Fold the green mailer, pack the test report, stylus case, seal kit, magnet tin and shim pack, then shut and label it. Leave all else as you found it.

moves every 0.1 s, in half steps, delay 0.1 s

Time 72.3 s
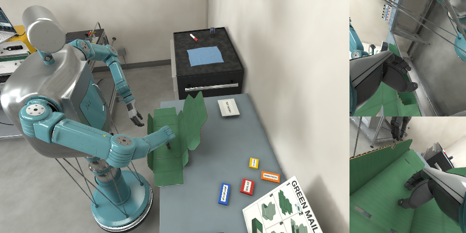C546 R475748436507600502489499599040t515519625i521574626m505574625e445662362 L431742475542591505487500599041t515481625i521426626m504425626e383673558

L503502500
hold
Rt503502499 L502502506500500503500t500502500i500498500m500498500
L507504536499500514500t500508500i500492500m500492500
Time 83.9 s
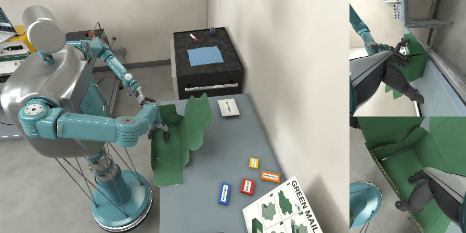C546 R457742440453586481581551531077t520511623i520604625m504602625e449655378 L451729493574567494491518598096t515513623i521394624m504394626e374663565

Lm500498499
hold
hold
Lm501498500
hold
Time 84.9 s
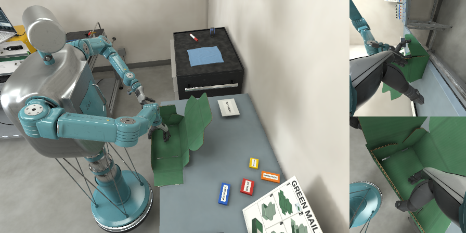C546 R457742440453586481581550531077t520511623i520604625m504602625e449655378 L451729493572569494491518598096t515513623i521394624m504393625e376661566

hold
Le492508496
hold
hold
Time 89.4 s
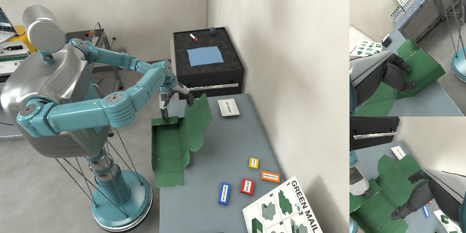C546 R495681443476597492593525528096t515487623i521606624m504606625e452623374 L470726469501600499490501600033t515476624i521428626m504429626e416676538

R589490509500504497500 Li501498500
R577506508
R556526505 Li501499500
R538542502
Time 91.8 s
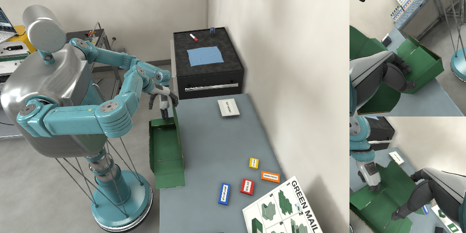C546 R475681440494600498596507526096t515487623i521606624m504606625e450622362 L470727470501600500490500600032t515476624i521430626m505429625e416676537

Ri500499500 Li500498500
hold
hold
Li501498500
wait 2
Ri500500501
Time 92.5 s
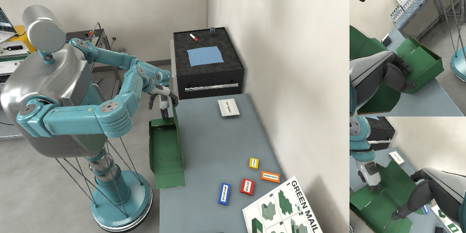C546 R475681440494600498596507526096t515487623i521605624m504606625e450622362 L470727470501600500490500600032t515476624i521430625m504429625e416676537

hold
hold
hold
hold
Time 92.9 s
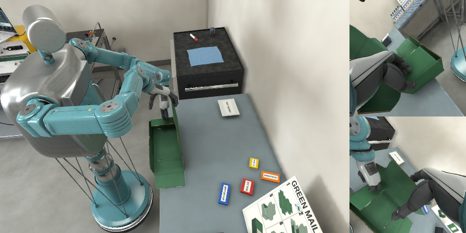C546 R475681440494600498596507526096t515487623i521606624m504606625e450622362 L470727470501600500490500600032t515476624i522430625m504429625e416676538

hold
Li500498501
hold
hold
Li499498500
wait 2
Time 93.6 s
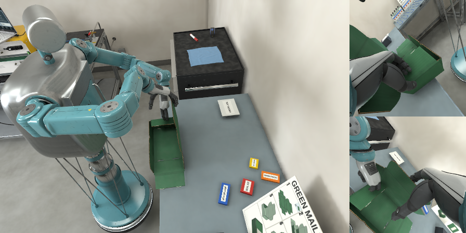C546 R475682440494600498596507526096t515488623i521606624m504606625e450622362 L470727470501600500490500600032t515476624i521429625m504429625e416676538

Li500499500
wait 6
Li501500500
hold
hold
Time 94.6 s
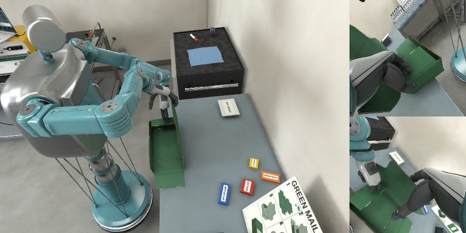C546 R475681440494600498596507526096t515488623i521606624m504606625e450622362 L470727470501600500490500600032t515476624i521429625m504429625e416676538

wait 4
Li499499500
hold
Li499500501
Ri500499499
Ri500498500
Li500499500
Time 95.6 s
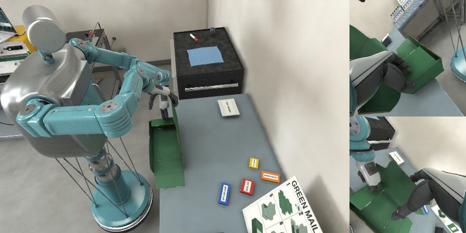C546 R475681440494600498596507526096t515487623i521605624m504606625e450622362 L470727470501600500490500600032t515476624i521430626m504429625e416676538

Ri500501500
Ri500500501 Li501499500
Ri500501500
hold
Li500499500
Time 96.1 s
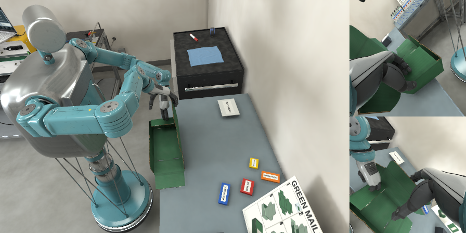C546 R475681440494600498596507526096t515488623i521606624m504606625e450622362 L470727470501600500490500600032t515476624i521430626m504429625e416676538

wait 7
Li500499499
hold
hold
hold
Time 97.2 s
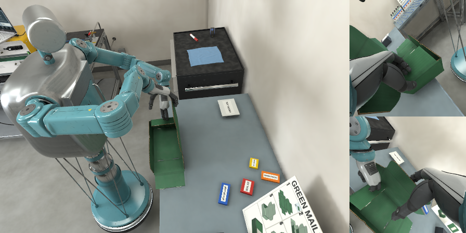C546 R475682440494600498596507526096t515488623i521606624m504606625e450622362 L470727470501600500490500600032t515476624i521430625m504429625e416676538

Li500500501
Lm501501500
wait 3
Ri500499500
Lm499500500
Ri500499500
Ri500500501 Li500499501
Ri500501500 L501508502
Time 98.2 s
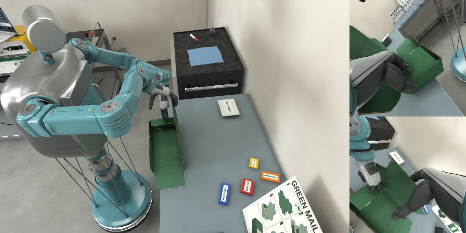C546 R475682440494600498596507526096t515488623i521606624m504606625e450622362 L470727470501600500490500600031t515476624i521430625m504430625e416676538

L501522504500498500500
L501540504500496500500
L501552504
L500560503
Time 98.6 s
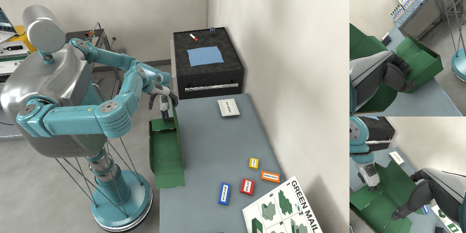C546 R475681440494600498596507526096t515488623i521606624m504606625e450622362 L471731470501600499489501599032t515476624i521429626m504431625e415677537

L500562503i500500499
L500556503m501499501
L500544500503500500500i500501499
L499536498
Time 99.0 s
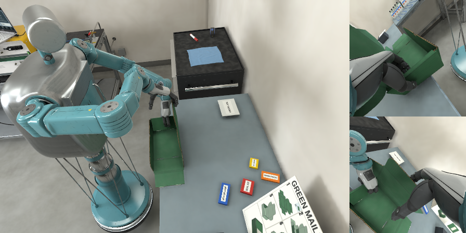C546 R475681440494600498596507526096t515488623i521606624m504606625e450622362 L471743470500600500489500599033t515477624i521429625m504429625e414682533

Ri500499500 L500520500m500501500
Li500499500
Lt500496500i500502500
Lt500492498i500505499m500503499
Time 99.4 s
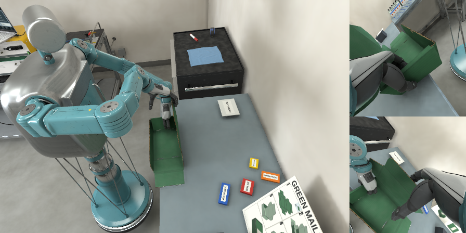C546 R475681440494600498596507526096t515488623i521606624m504606625e450622362 L470746470500600500489500599034t515477624i521428625m505428625e414683532

Lt501491498
Li500505499m500504499
L498500504t501485497i499510498m500506499
L496502514t502474491i499518495m500510497
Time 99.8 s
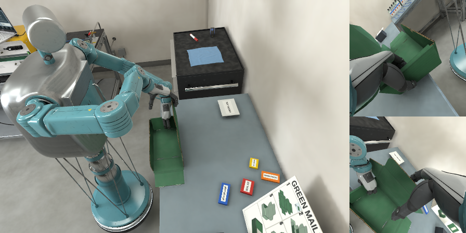C546 R475682440494600498596507526096t515488623i521606624m504606625e450622362 L470746470500600501489500599029t515474624i521431625m505430625e414683532

L496504517t503469488i499521493m500511496
L498504513m500510496
L498502507t503476490i500521492m500511496
L498500504i500522492m500512496
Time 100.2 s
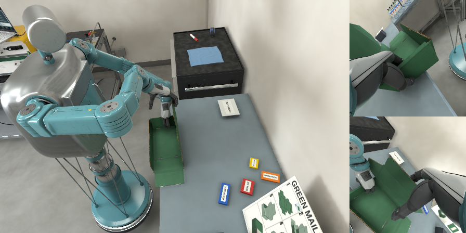C546 R475681440494600498596507526096t515488623i521606624m504606625e450622362 L470747473500600500489500599014t515464621i521435624m504435624e413682534

L498500504t503476490i499522492m500512496
Lt503474489
hold
L500500503
hold
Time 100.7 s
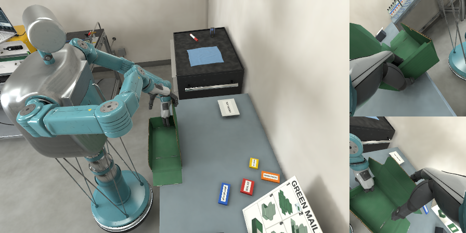C546 R475681440494600498596507526096t515488623i521606624m504606625e450622362 L469747474500600501489500599013t515464622i521437624m504436624e412682534

hold
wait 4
L497500500
hold
hold
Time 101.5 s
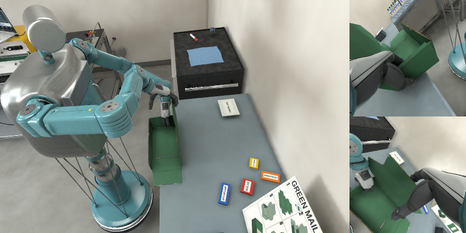C546 R475682440494600498596507526096t515488623i521606624m504606625e450622362 L469747474500600501489500599013t515464622i521437624m504436624e412682534

hold
hold
hold
hold
hold
Lt504475489i499521491m501511495
hold
hold
hold
hold
hold
hold
hold
hold
hold
hold
Lt503476490
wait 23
L495502504t502482493i499517493m500509496
L492504506500502500500t501494498i500506498m500503499
L493502501t500501500i500499500m500499500
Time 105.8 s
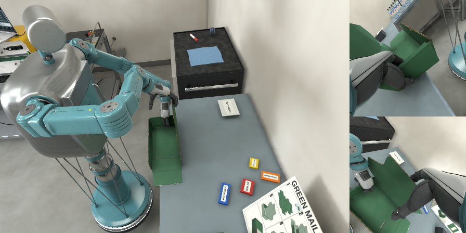C546 R475682440494600498596507526096t515488623i521606624m504606625e450622362 L469747474500600500489500599013t515465622i521437624m505436624e412682535

L498500494t500501500i500499500m500499500
L499504493t500501500i500499500m500499500e506500500
L499506493i500499500m500498500
Lt500505500i500495500m500494500
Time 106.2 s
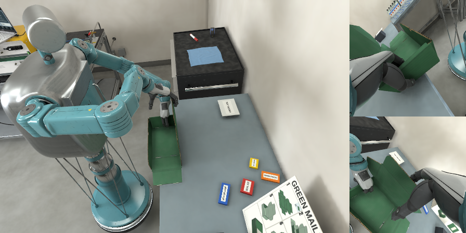C546 R475682440494600498596507526096t515488623i521606624m504606625e450622362 L468747474500600501490499599020t515469623i521435625m504434625e412682535

Lt500507500i500493500m500493500
Lt501508501i500493500
L500502500t500505501i500494500m500498500
Lt500500501i500496501m500499501
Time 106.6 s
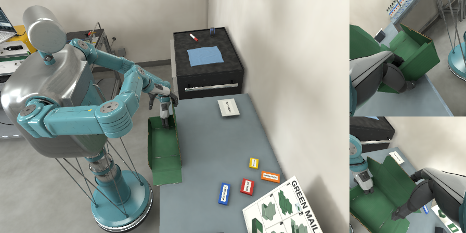C546 R475681440494600498596507526096t515488623i521606624m504606625e450622362 L468747473500600501490499599036t515477624i521426625m504427625e412682535

L500500503t500496501
L500500506t500495500
L500500506t500495500
L500502506t500496500
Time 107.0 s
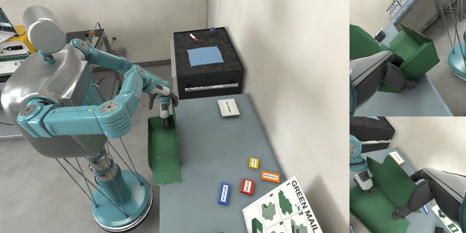C546 R475682440494600498596507526096t515488623i521606624m504606625e450622362 L468747474500600500490500599035t515475624i521423626m504425626e412682535

L500502506t500496500
L500502506t500496500
L500500506
Lt500497500
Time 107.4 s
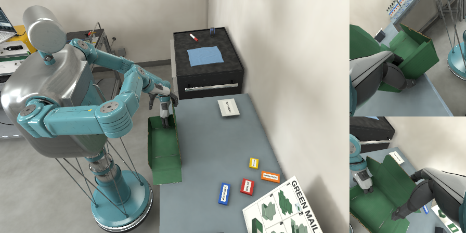C546 R475682440494600498596507526096t515488623i521606624m504606625e450622362 L468748475500600500490500599031t515470624i521423626m504425626e412682536

L500500503t500497500
L500500503t501491497i500508498m500505498
Lt502479492i499517497m500510497
L501500502t504469485i499523494m500514496
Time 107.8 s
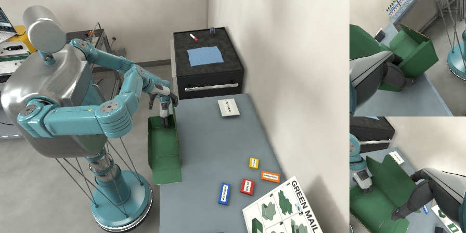C546 R475682440494600498596507526096t515488623i521606624m504606625e450622362 L468748476500600501490499599027t515467624i521425625m504426626e412682536

hold
Lt502482491i500516494m500509497
Lt502483492i500517494m500509497
Lt502482491m500509497
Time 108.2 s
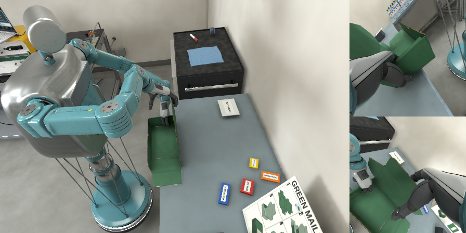C546 R475682440494600498596507526096t515488623i521606624m504606625e450622362 L468748476500600500490500599004t516454620i521435624m504435623e412682536

Lt502480490i499517494m500509497
Lm500509497
hold
hold
Lt502479490i499518494m501510497
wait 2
Lt502477489i499519493m500511496
hold
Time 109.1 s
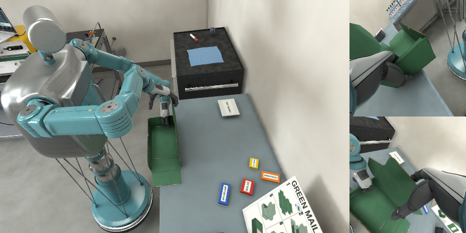C546 R475682440494600498596507526096t515488623i521606624m504606625e450622362 L468748476500600500490500599003t516454621i521436624m504436624e412682536

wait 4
Lt502477488i499520492m501512495
hold
hold
L500504500
L500506500
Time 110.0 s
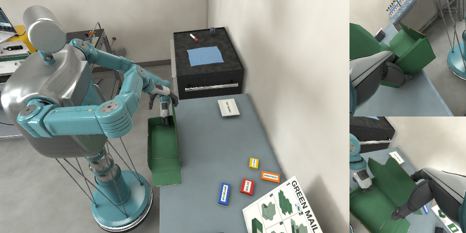C546 R475682440494600498596507526096t515488623i521606624m504606625e450622362 L468748476500600501490499599003t516454622i521436625m505436625e412682536

L498510501
L500510503
L500514506
L501518507
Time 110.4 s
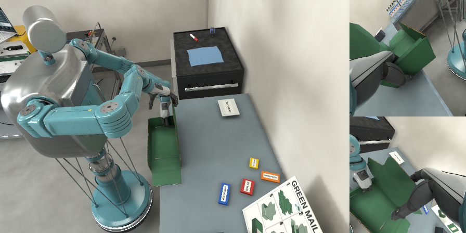C546 R475681440494600498596507526096t515488623i521606624m504606625e450622362 L468749476500600500490500599003t516454622i520436624m505436625e412682536

L499520508
L499522511
L498524513t504475486i500519493m500510496
L499526514
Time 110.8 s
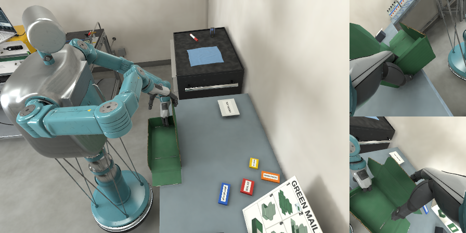C546 R474681440494600498596507526096t515488623i521606624m504606625e450622362 L468749476501600499490501599003t516454622i521436624m505436624e411683536

hold
L496526514
L495526512504500502500
hold
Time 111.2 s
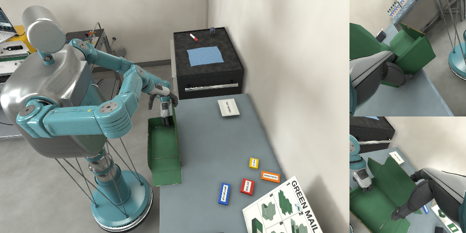C546 R474681440494600498596507526096t515488623i521606624m504606625e450622362 L468749476501600498490502599003t517453621i522436625m505435625e411683536

hold
L496528514
L494530518
L496532520
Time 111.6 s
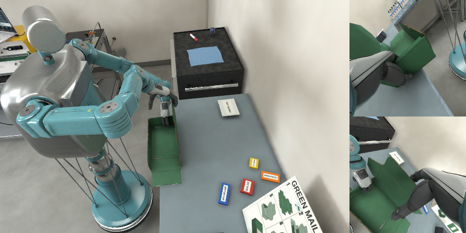C546 R474681440494600498596506526096t515488623i521606624m504606625e451622362 L468749476501600498490502599003t517453621i522435625m505435625e411683536

L496534520
hold
hold
L495536522
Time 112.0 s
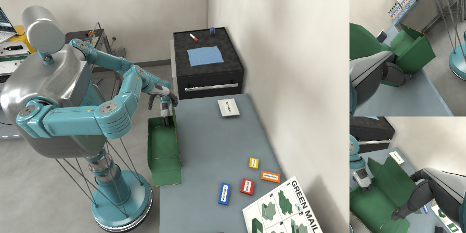C546 R474681440494600498596506526096t515488623i521606624m504606625e450622362 L468749476501600497490503599003t517453621i522435625m505434625e411683536

L495536525
L494538526
L495540525
hold
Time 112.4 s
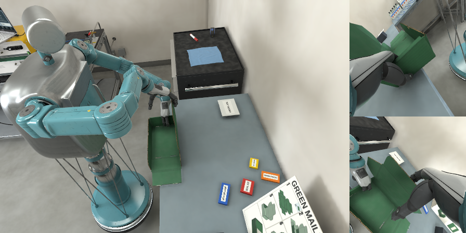C546 R474681440494600498596506526096t515488623i521606624m504606625e450622362 L469749477501600496490504599003t517452621i522435625m505434625e411683536

L494540521
hold
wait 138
R503460510 L496536514
R497424515500494500500 L498534510
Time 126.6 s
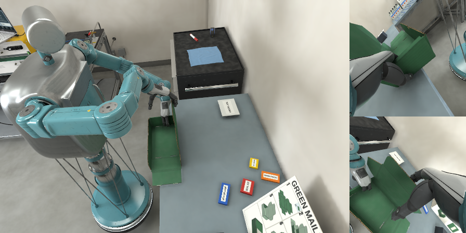C546 R474681440494600498596507526096t515488623i521606624m504606625e450622362 L469749477501600496490504599003t517452621i522435625m505434625e411683536

R476440521498476501500 L498532510
R454480520497456503500 L498532510
R442500521497440505500e497498487
R441508524497434505500e498502488
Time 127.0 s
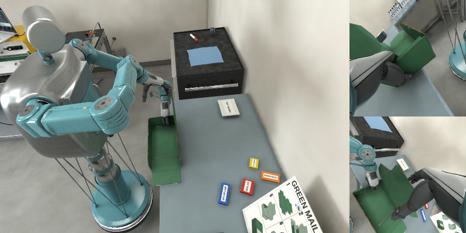C546 R467670444494600496588508546096t515488623i521606624m504606625e450617362 L469749477501600497490503599003t517453621i522435624m505434624e411683536

R451526526495434507500
R460550527495436507500
R468574527494438505500
R472592526494440505500
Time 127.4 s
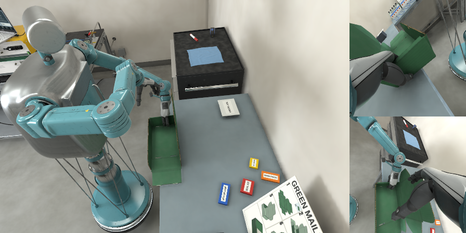C546 R456679449494599488552514584096t515488623i521606624m504606625e451623362 L469749477501600497490503599003t517453621i522435624m505435624e411683536

R484604527495444504500
R495608528497448503500e506562535
R503616531498452501500e502566540
R506620532500458500500e498572544
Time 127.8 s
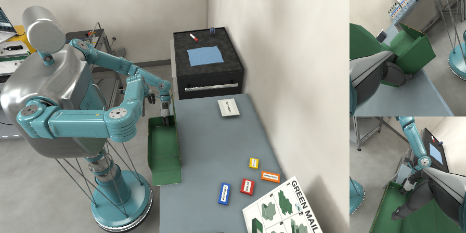C546 R453699454497599483520517597096t515488623i521606624m504606625e452634367 L469749477501600497490503599003t517453621i522435624m505435624e411683536

R508610525500470500500e494566536
R509590516502484499500
R508568509
R505548506
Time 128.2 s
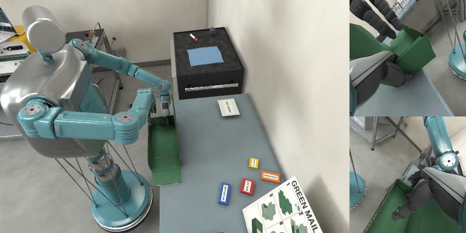C546 R454720459500599483501517599096t515488623i521606624m504606625e451647375 L469749477501600497490503599003t517453621i522435624m505435624e411683536

R505526503
hold
hold
hold
hold
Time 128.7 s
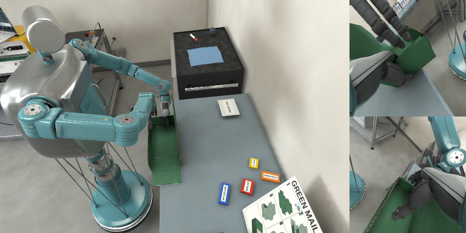C546 R454724459500599483502516599096t515488623i521606624m504606625e450651376 L469749477501600497490503599003t517453621i522435624m505435624e411683536

hold
R507502502
hold
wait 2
R503508500
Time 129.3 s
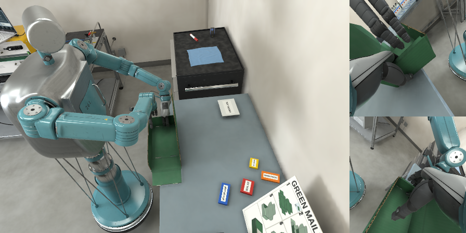C546 R455724459500599483502516599096t515488623i521606624m504606625e450651376 L469749477501600497490503599003t517453621i522435624m505435624e411683536

R503516500 Lt501481490i498516495m500510497
R504518499 Lt501485493i498514496m500508498
R503514500 Lt501487494i498512497
R504512502 Lt500489495i499511497m500507498
